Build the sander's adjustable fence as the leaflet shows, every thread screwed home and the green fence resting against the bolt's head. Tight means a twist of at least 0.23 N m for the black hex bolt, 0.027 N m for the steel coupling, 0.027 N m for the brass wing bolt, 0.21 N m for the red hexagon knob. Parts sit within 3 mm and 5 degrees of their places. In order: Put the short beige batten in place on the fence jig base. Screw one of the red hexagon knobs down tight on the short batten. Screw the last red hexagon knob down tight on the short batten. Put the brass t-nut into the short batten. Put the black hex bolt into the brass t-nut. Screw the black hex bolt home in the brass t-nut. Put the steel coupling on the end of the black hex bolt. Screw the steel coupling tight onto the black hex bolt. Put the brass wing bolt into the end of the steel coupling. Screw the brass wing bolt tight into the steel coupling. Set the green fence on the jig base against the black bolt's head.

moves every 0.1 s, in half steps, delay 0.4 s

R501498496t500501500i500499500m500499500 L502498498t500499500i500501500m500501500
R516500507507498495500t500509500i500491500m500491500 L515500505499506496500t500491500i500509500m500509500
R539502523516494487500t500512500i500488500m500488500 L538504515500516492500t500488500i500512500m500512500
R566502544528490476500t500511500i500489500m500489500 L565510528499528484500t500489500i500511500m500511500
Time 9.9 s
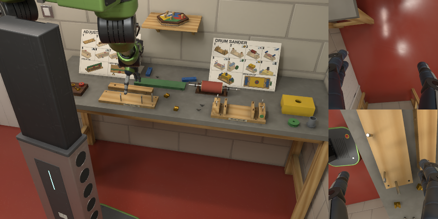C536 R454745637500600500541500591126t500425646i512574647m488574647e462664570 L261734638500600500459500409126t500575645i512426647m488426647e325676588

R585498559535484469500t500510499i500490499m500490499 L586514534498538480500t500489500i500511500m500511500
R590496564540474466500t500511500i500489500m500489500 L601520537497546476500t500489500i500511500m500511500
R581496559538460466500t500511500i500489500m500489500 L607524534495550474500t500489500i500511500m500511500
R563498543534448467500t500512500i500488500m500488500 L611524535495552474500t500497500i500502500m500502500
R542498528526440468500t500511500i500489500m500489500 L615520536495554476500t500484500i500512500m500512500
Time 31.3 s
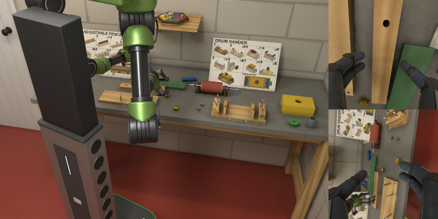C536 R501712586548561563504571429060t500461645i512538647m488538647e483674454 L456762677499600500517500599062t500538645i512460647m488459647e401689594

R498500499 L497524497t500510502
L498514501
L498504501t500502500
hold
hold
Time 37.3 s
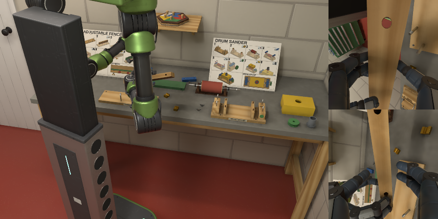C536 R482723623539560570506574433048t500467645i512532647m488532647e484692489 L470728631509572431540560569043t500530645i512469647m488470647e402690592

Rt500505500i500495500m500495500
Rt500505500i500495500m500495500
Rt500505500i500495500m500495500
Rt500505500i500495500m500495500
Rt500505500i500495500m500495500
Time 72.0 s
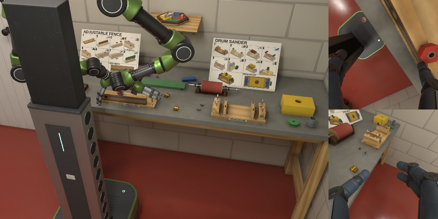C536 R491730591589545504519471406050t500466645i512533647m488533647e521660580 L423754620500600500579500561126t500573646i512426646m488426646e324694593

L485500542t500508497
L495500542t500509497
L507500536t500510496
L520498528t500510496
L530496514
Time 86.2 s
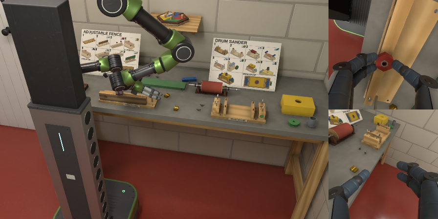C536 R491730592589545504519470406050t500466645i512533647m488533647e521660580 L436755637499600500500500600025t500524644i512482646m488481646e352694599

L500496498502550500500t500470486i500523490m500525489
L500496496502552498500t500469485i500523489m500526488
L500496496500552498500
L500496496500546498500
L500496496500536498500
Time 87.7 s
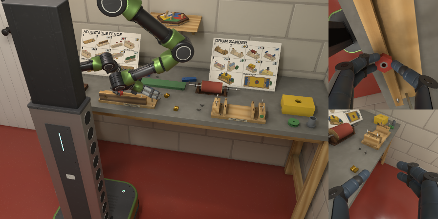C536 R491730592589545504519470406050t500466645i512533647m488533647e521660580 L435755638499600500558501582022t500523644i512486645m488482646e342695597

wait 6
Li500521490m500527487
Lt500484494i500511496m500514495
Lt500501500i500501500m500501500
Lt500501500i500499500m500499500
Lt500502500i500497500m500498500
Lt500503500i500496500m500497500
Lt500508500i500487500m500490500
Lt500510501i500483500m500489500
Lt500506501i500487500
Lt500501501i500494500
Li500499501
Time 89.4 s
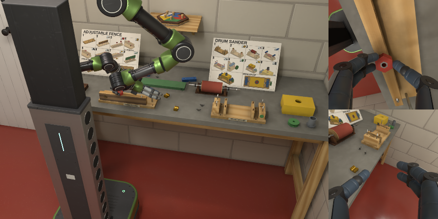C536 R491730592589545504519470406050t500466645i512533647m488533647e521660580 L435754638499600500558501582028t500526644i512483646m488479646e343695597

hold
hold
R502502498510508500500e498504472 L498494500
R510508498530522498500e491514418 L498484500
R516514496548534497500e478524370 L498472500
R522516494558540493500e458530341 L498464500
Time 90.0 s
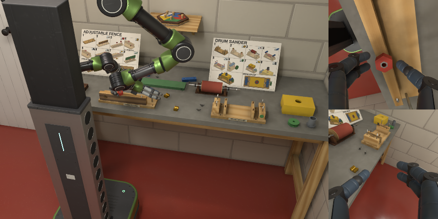C536 R491730592589545504519470406050t500466645i512533647m488533647e521660580 L435755638499600500558501582048t500533645i512468647m488468646e342695597

R522512492562538491500e442530343 L490464504500496502500
R522510492564536489500 L478470510500492504500
R522506494566534485500 L466478516500486506500
R522502496566532481500 L456490521498484508500
R520498496566528479500 L452496521498482508500
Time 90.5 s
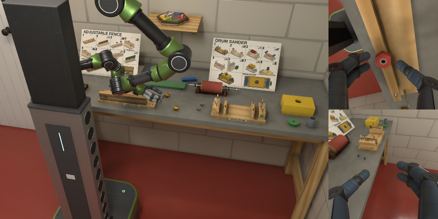C536 R495732591590543498500496400050t500466645i512533647m488533647e518663563 L435750638499600500558501582048t500533645i512468647m488468646e342695597

R520494494566524475500 L448502521498480510500
R518492496566522473500 L448502519500480510500
R514494496566522471500 L448502519500480510500
R512496498564522469500 L448502519498480510500
R510498502562522471500 L448504519498480510500
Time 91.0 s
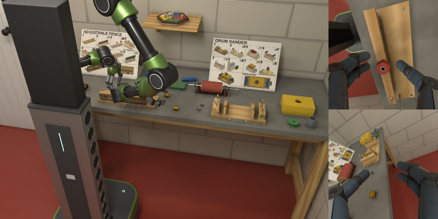C536 R499733590594534494479543412050t500466645i512533647m488533647e499670534 L427747642495600498549504587048t500533645i512468647m488468646e341695597

R516504508562526473500 L448506521498478510500
R526506514560530477500 L450508521498478510500
R540510519560534481500 L450510521498478508500
R554508517560538485500 L450510519498478508500
R566508511560540487500 L448508517500478508500
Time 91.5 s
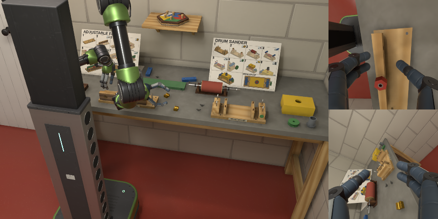C536 R503732589598517490480582446050t500466645i512533647m488533647e466678523 L417748646488599496535508593048t500533645i512468647m488468646e339695596

R574508503560544489500 L450504517500478508500
R580508495558546489500 L450502517500478508500
R586510489560546491500 L450502517500478506500
R588510481560544489500 L446504519500478506500
R588512475562542489500 L446504519502476506500
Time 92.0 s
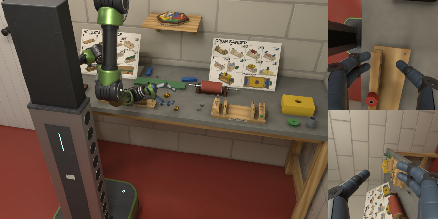C536 R513733592595513471484598491050t500466645i512533647m488533647e441688539 L406750650484598492519511598048t500533645i512468647m488468646e337695595

R586514471562542485500 L448504519502476504500
R586514467562540483500 L450502519502476504500
R587512465562540481500 L448502519502478502500
R585512465562538479500 L448504519504478502500
R579510465562538477500 L446506519504478502500
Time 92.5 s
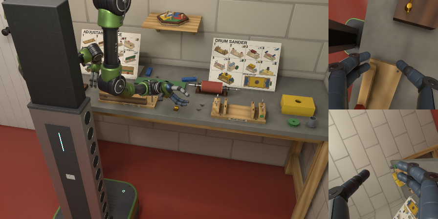C536 R531736589584522451497593536050t500466645i512533647m488533647e440694561 L395750654481598489502511599048t500533645i512468647m488468646e335695593

R575510463560538473500 L444506519504478500500
R571510463558538471500 L444506521504478500500
R567510461556540469500 L446504521504478498500
R563510461556540469500 L448504521506478498500
R559510461554542467500 L448506519506480496500
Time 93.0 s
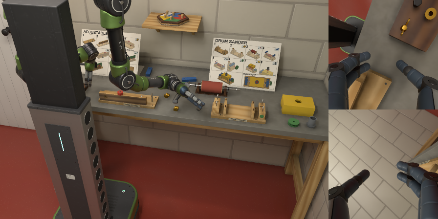C536 R549739581573534441525567570050t500466645i512533647m488533647e450695575 L385751659482598488486510599048t500533645i512468647m488468646e333695591

R555508463552542467500 L446506517506480496500
R549506465551544465500 L446506515504480494500
R544504467551544465500 L446504517506480492500
R542502469549546465500 L444504517506480492500
R540502471547548465500 L442502517506482492500
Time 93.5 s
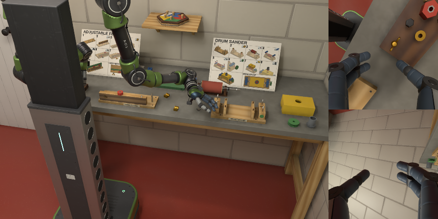C536 R562741573565543437558527577050t500466645i512533647m488533647e463694582 L374753664486598488471507595048t500533645i512468647m488468646e332694587

R538500473544550467500 L442498517506480492500
R536500475544552467500 L444496517508480492500
R534496472542552469500 L448494517508478492500
R532492470542554469500 L452494517508480494500
R530490470540556471500 L454492517506480496500
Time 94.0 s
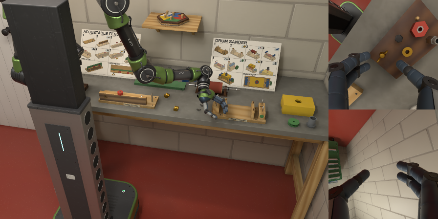C536 R572743566555550433582484555050t500466645i512533647m488533647e476690584 L363754668493599490458506590048t500533645i512468647m488468646e332694582

R528488472540558471500 L456492515506480498500
R528486474538558473500 L458492515506478498500
R526482472538558475500 L462492515506478500500
R524480472538560475500 L464492513506480500500
R520478472538560477500 L466494512506482500500
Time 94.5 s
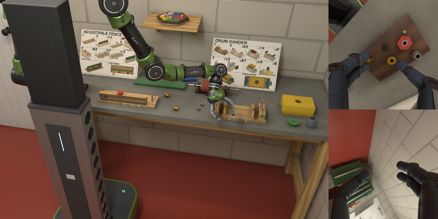C536 R579742560541559430588453512050t500466645i512533647m488533647e487686583 L353752672499600494445505583048t500533645i512468647m488468646e333693579

R518474472538560477500 L468496510504482500500
R516470472540560479500 L470498508504484500500
R514466472542560479500 L474502508504486502500
R510462472542558479500 L476508508502488502500
R506458472542558477500 L484514506502492500500
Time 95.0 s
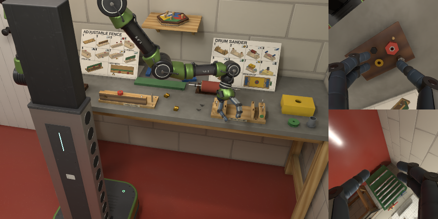C536 R584740555523572434572442462050t500466645i512533647m488533647e497681578 L346751675501600498434502575048t500533645i512468647m488468646e336693579

R502456472542554475500 L488518502
R498454474542550477500 L492520500
R496458478536542481500 L494516498
R496470486524526488500
hold
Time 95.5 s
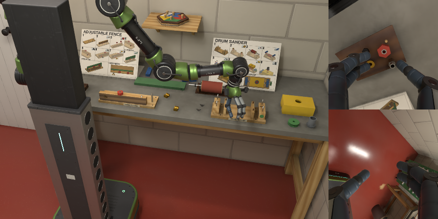C536 R586733550511586451537451421050t500466645i512533647m488533647e501679571 L341752677500600500427500568048t500533645i512468647m488468646e337694580

hold
hold
hold
hold
L498516498500484500500
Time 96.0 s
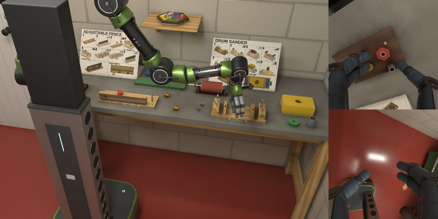C536 R586727548511593466513465407050t500466645i512533647m488533647e498680565 L341755677500600500427500568048t500533645i512468647m488468646e337694580

L496530496500468500500
L496540496500456502500
L494542496500456502500
L494538496498460500500
L496534496498468500500
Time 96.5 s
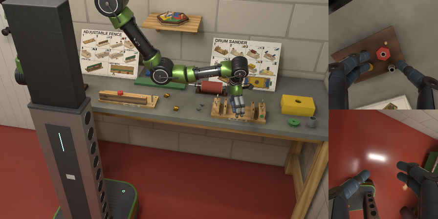C536 R586727548511593466513465407050t500466645i512533647m488533647e498680565 L341756677500600500424500565048t500533645i512468647m488468646e337694580

L498526498500478500500
L500520498
L498512498500496500500
Li500497500
hold
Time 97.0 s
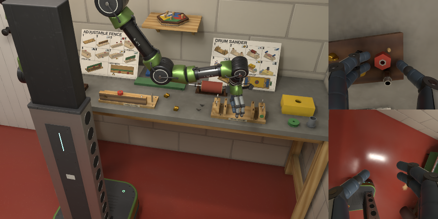C536 R586727548511593466513465407050t500466645i512533647m488533647e498680565 L340764676500600499409500541048t500533645i512468647m488468646e338695585

Li500494500
Li500493501
hold
Lt500492500i500506501m500508500
Lt500488500i500510501m500511500
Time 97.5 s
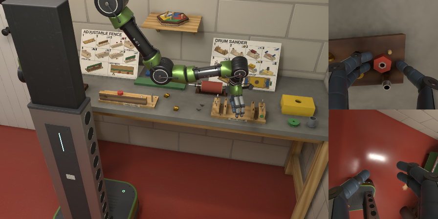C536 R586727548511593466513465407050t500466645i512533647m488533647e498680565 L340766676500600499408500538046t500533645i512472646m488468646e338695587

Lt500488500i500510500m500511500
Lt500490500i500505500m500511500
Lt500501500i500505500m500499500
Lt500497499i500502500m500502500
Lt500492497i500505498m500506498
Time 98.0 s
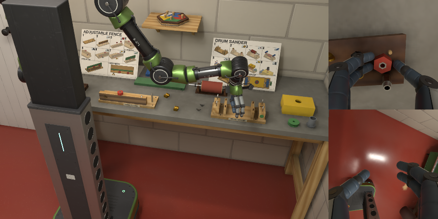C536 R586727548511593466513465407050t500466645i512533647m488533647e498680565 L340766676500600499408500538031t500525645i512477647m488476646e338695587

Lt500487495i500508497m500510497
Lt500487496i500508497m500511497
Lt500488496i500508497m500512496
L500484500
L500456500i500508498
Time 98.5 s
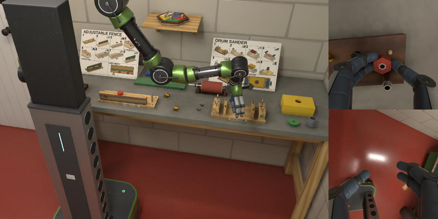C536 R586727548511593466513465407050t500466645i512533647m488533647e498680565 L340766676500600499408500538024t500521645i512482646m488477647e338695587

L516436496496498500500i500507498
L546432489488492500500
L580446481480490502500
L608466476474492506500
L622480474474504510500
